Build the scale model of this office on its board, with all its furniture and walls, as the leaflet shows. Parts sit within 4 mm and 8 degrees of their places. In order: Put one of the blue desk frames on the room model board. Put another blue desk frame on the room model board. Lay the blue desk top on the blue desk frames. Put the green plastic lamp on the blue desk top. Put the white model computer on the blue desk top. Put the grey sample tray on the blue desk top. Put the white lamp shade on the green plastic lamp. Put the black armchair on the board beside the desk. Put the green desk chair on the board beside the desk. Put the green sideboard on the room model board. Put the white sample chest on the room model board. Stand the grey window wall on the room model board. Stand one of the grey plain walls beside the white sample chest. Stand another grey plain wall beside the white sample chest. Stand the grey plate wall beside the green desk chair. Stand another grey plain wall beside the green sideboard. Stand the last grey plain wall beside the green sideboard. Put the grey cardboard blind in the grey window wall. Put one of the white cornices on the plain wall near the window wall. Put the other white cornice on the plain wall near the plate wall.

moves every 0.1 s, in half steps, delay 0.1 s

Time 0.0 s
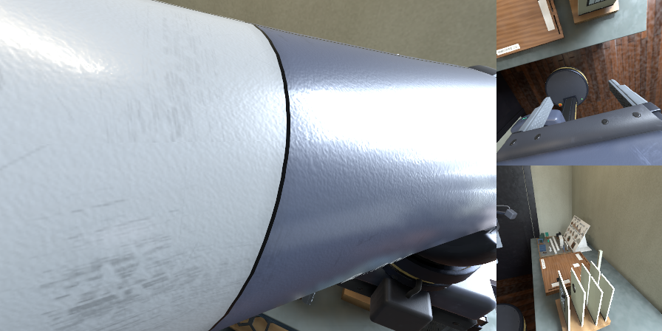C540 R528580282500600500593500462110e455493250

hold
B503503500
B509512500
B517523500
B525533500
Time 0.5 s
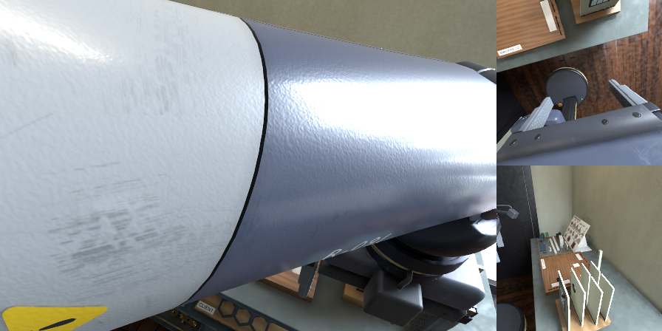C540 R525580287500600500593500462110e452493255

B532540500
B535545500
R500500502 B536546500
B535544500
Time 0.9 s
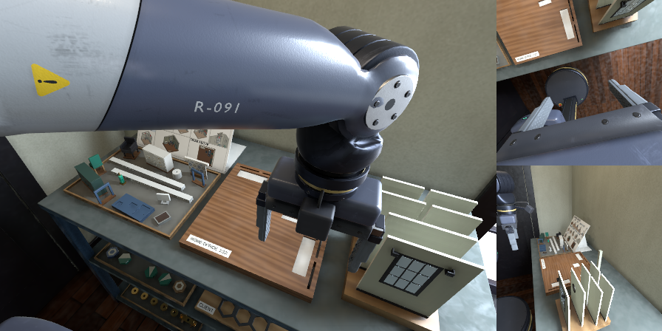C540 R513580308500600500593500462110e440493276

B531540500
B525533500
B518523500
B509511501
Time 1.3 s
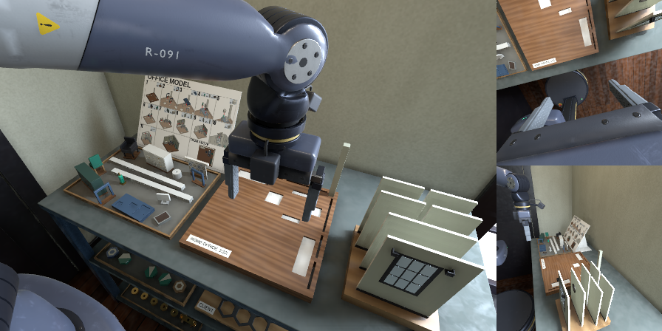C540 R503580325500600500593500462110e431493292

hold
hold
hold
hold
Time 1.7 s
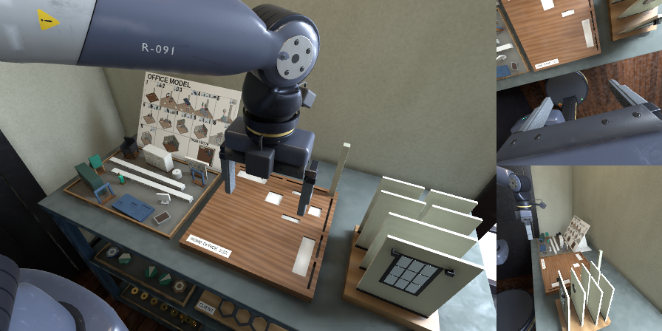C540 R503580325500600500593500462110e430493293

R501510512
R504522524
R503536540
R502546552
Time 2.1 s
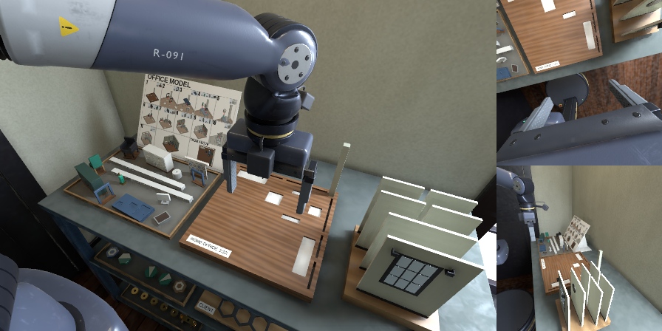C540 R504584331500600500593500462110e434495296

R503554564
R507556571
R509558573
R507560571
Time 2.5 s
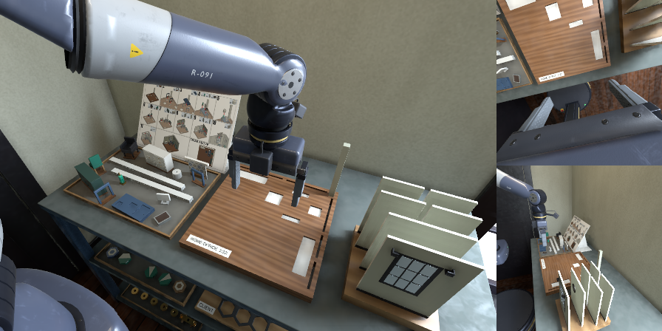C540 R506597346500600500593500462110e443499305

R507562569
R507560567
R509560569
R509558571
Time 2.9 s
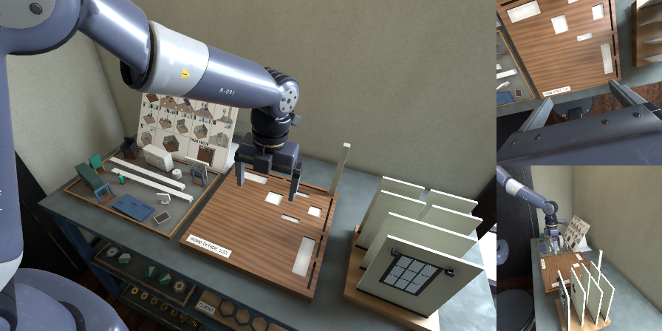C540 R508611361500600500593500462110e452507317

R507558567
R504556560
R502554556
R502552554
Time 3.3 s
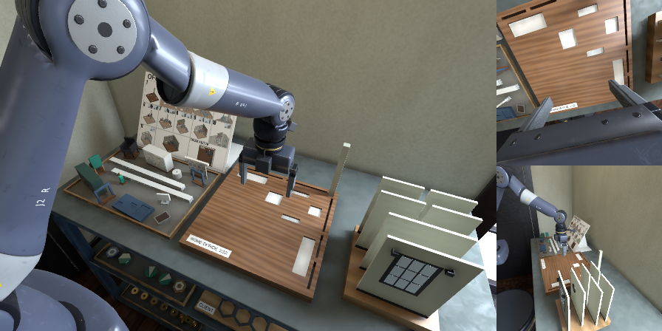C540 R509624376500600500593500462110e458518328

R501542544
R500528532
R499514518
hold
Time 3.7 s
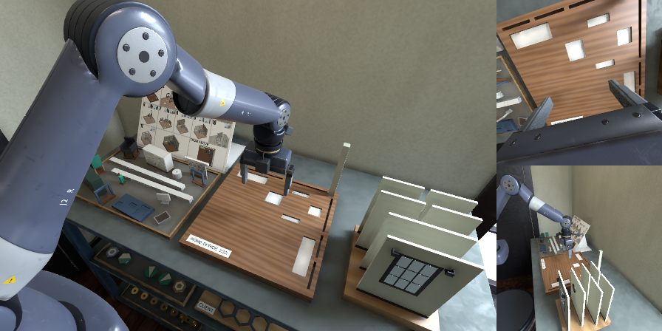C540 R509631383500600500593500462110e460524334

R500498498
hold
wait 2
R500496496
hold
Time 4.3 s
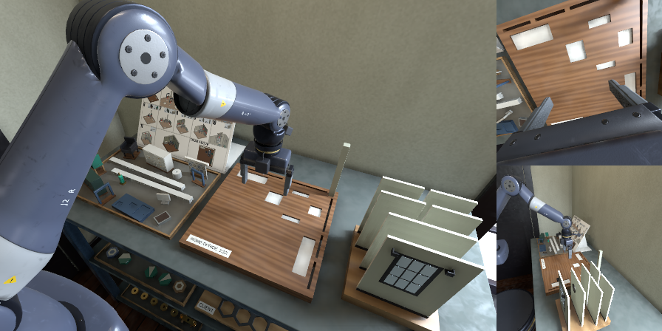C540 R509631383500600500593500462110e460524334

hold
hold
R487494509502500498500
R472488520506500496500
R458482529510502497500
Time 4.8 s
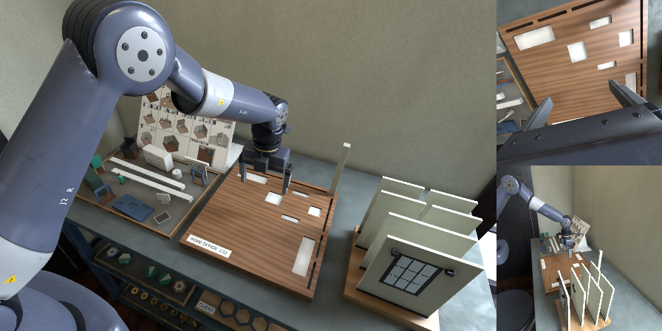C540 R507629385501600502593500462110e458522334

R447478536512502495500
R439476544515502493500
R432476549517502493500
R432474549519502493500
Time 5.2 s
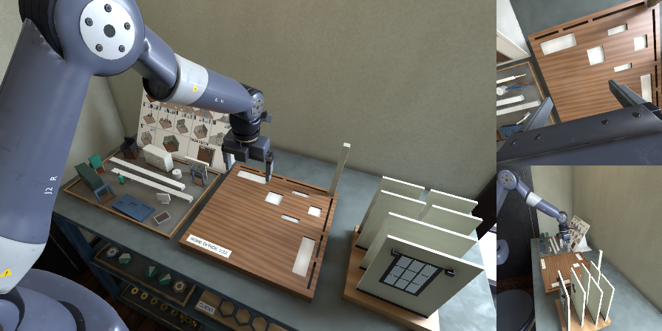C540 R494625395506599513592499460110e449516334

R434472549519500493500
R436472551519500493500
R438474554517502493500
R441476560519502493500
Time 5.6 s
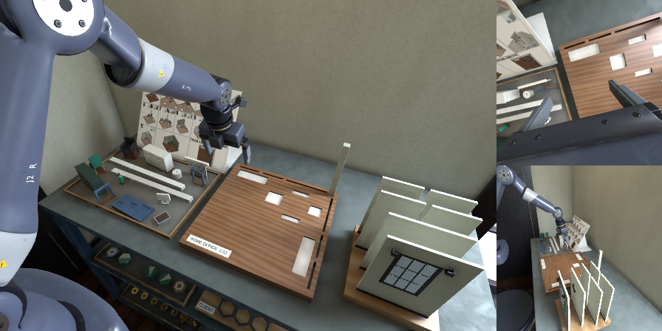C540 R480619407512596526591499459110e439511334

R447480568519502493500
R452484575519500493500
R458490579519500491500
R464494580519502491500
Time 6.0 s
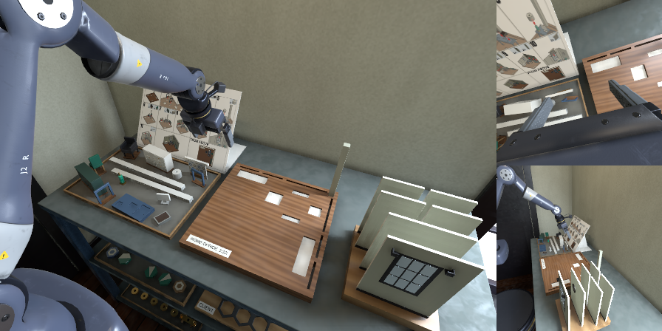C540 R469616424518591538591499459110e433512339

R468496582519500493500
R470494582519500493500
R472490582519500491500
R474490578519500491500
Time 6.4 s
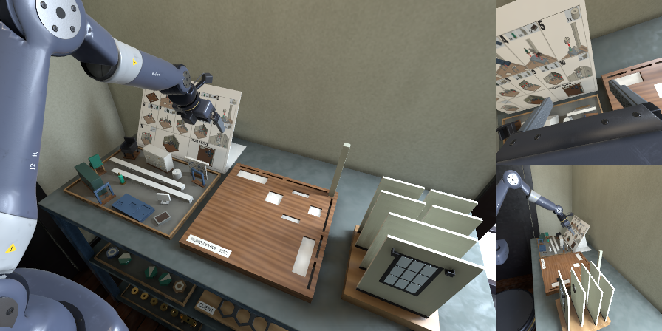C540 R463615443524583550591499458110e429518346

R477494568517500493500
R482494551512502495500
R487494533510502497500
R495494516
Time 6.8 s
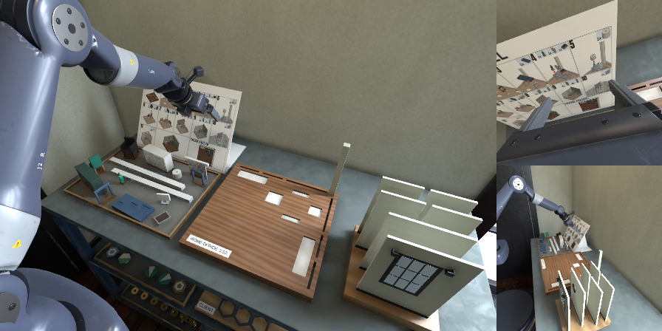C540 R458614456528577558590500457110e426523352

hold
R500498498
hold
R500500498
R496510494
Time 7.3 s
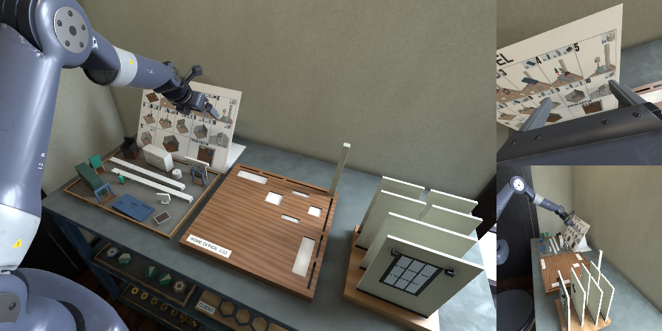C540 R458614456528577558590500457110e426523352

R489522489
R481538491
R477550490
R473558488
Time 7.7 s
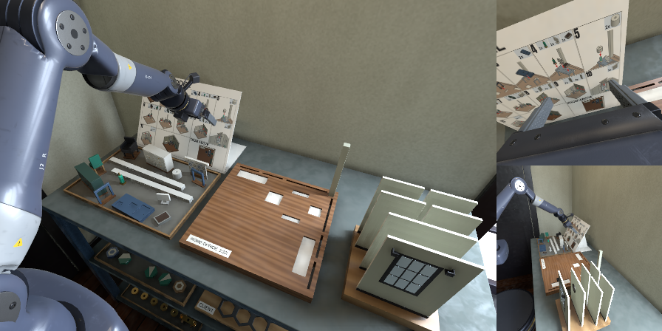C540 R454624454528577558590500457110e425526354

R469564486
R469562486
R471556484
R477540488
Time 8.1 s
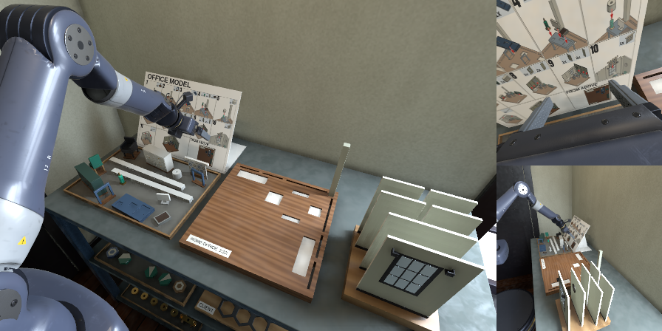C540 R448636452528577558590500457110e422531359

R485530489
R494514494
R498502496
hold
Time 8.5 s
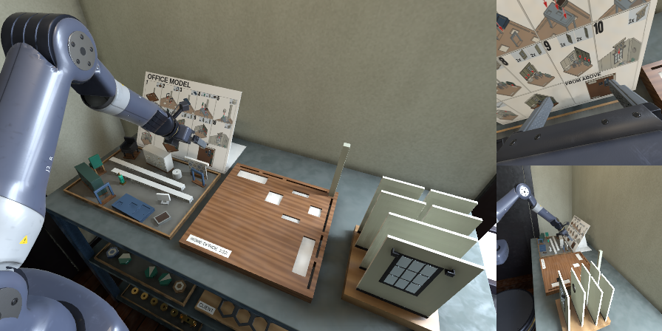C540 R446640451528577558590500457110e421532360

hold
R490496503
R475494510
R459490517
R448484524
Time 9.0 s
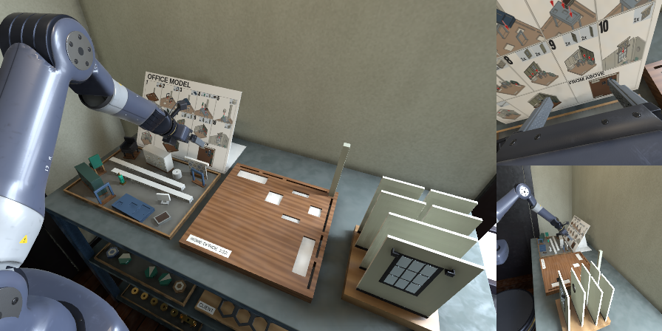C540 R442639453528577558590500457110e418533361

R435482531
R427482537
R427480537
R429476537
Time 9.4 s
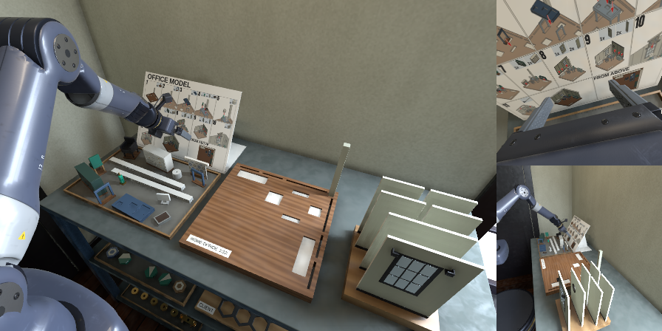C540 R427636461528577558590500457110e410536363

R431476533
R431478533
R437482531
R446484526
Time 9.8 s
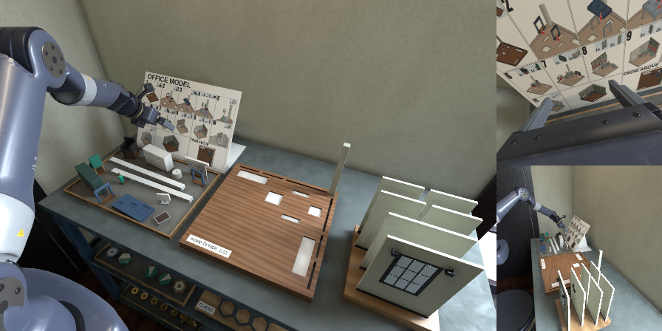C540 R410631470528577558590500457110e402540365

R458486519
R471490514
R485496507
R494498502
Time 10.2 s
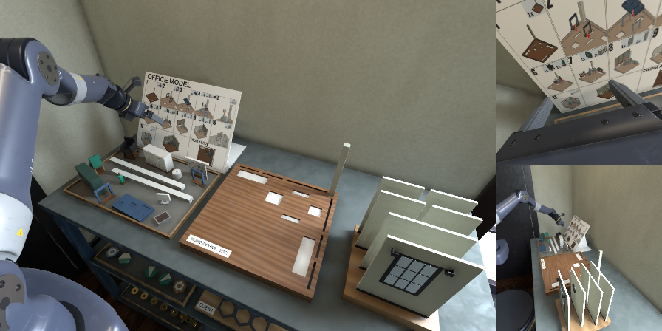C540 R403629474528577558590500457110e398544366

hold
hold
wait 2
R504498496
hold
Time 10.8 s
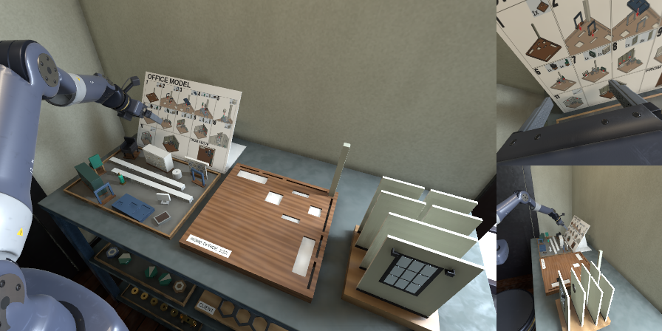C540 R403629474528577558590500457110e398544366

hold
hold
R495496482496500502500
R489494463490502505500
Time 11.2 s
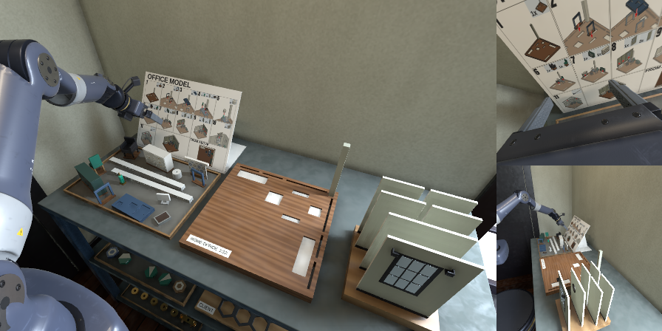C540 R403630473528577558590500457110e398542365

R484488443481504509500
R481486426477504512500
R476486416473504514500
R475490410471506514500
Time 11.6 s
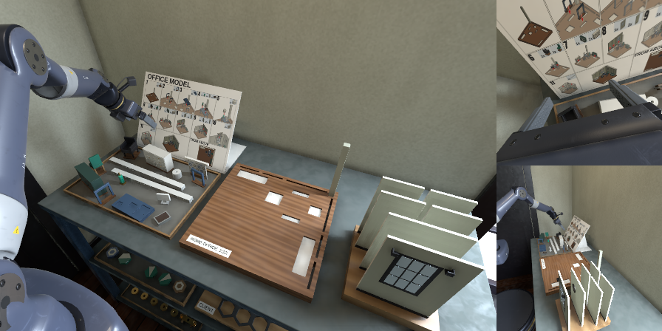C540 R398627458522588543589500454110e398533360

R471498408471506516500
R469504409471506516500
R473510410469506516500
R478514412469506518500
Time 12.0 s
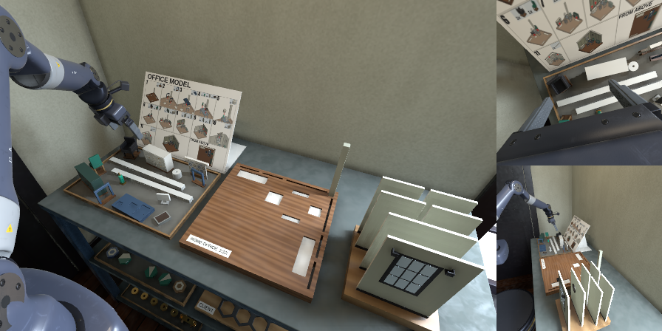C540 R392628441514596525587500451110e397526355

R482512416471506518500
R484510425475504514500
R487508439481504511500
R489506453485502509500
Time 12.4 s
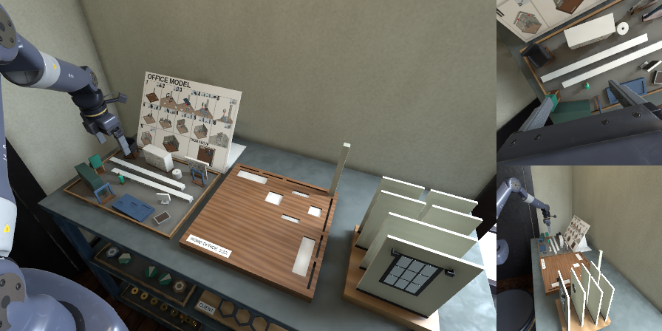C540 R388631423502600504585500447110e398523352

R494502473
R499500490
hold
hold
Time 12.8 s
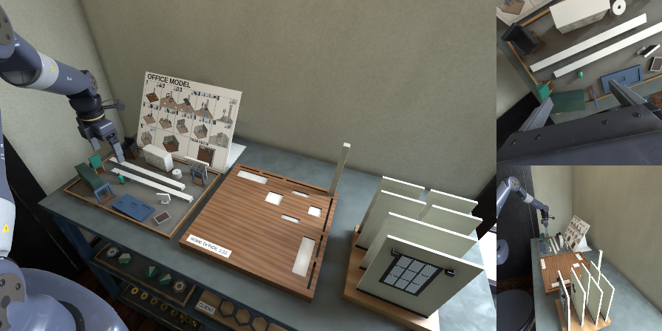C540 R387631419500600500585500447110e399522352

R502498496500496500470
R500500494500488500500
R499502492500480500500
R499504490500474500500
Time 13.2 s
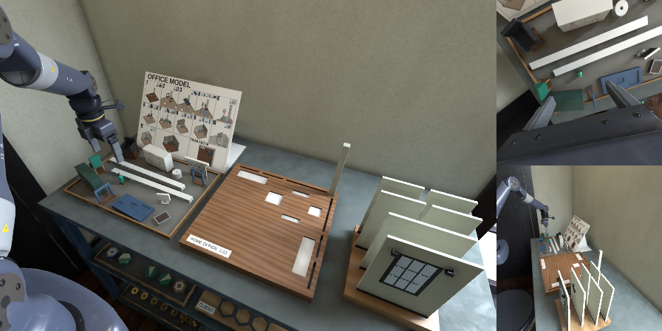C540 R386632418500600500590500457085e398522352

R499506486500470500500
R497506484500468500500
R497504484500468500500
R497504484500468500500
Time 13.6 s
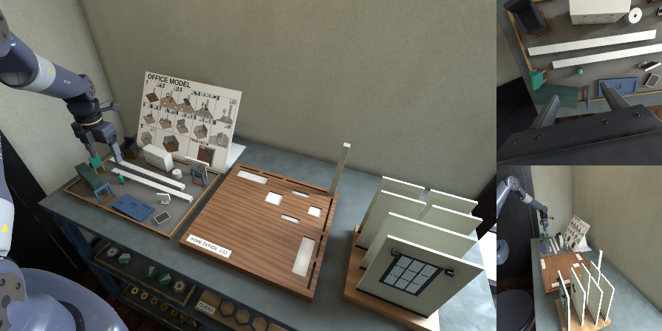C540 R386633415500600500598500480080e398521351

R499504484500468500500
R499504484500468500500
R499504484500468500500
R499504484500468500500
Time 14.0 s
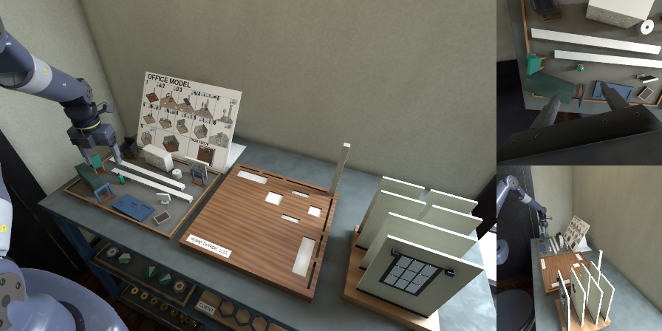C540 R385635413500600500600500502080e397520350

R499504484500468500500
R497504484500468500500
R497504484500468502500
R497506484500468502500
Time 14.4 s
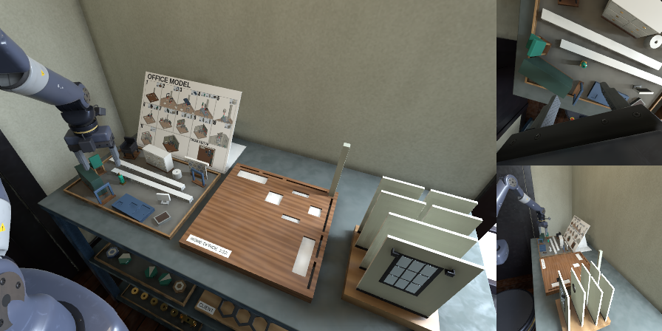C540 R384636409500600500596500527080e397519349

R499506486500468500500
R499504486500468500500
R499504486500468500500
R497504486500468500500
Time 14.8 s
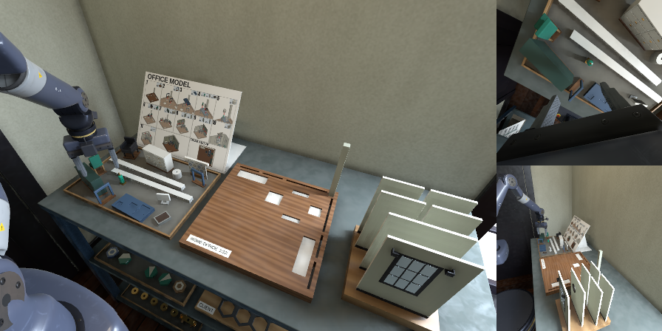C540 R384637407500600500587500550080e397519348

R497504484500468500500
R499504484500468500500
R499502486500468500500
R497502484500468500500
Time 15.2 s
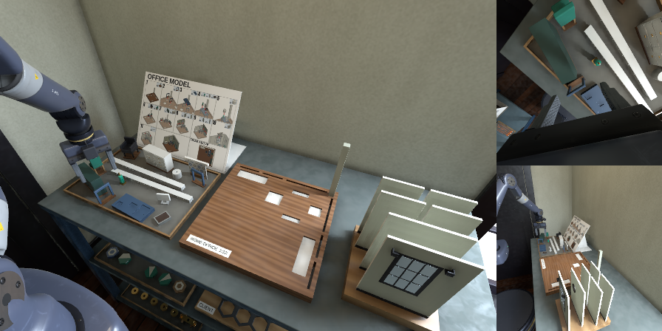C540 R383639403500600500569500572080e396518348

R499504484500470500500
R499504488500472500500
R501504492500478500500
R501502492502484500500
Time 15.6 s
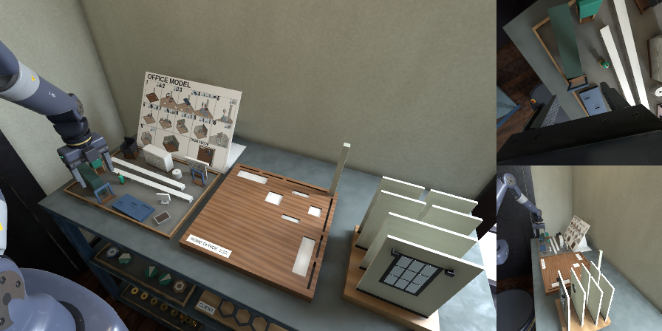C540 R382640401500600500556500583080e395518347

hold
hold
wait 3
R500512496500500502484
R500526496
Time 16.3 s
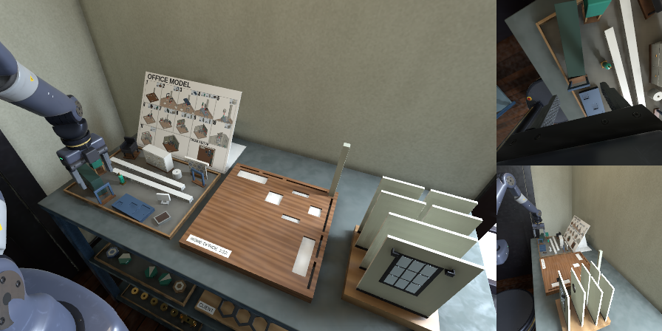C540 R382640401500600500553500585080e395518347

R502534496
R504538496
R506540496500502500500
R504538496
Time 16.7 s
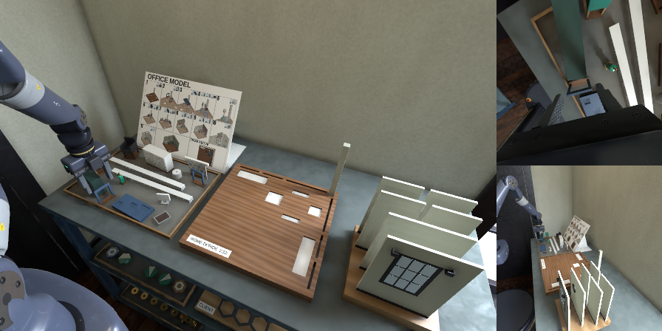C540 R383648400500600500553500585064e395523352

R502532496
R502524494
R502512496
hold
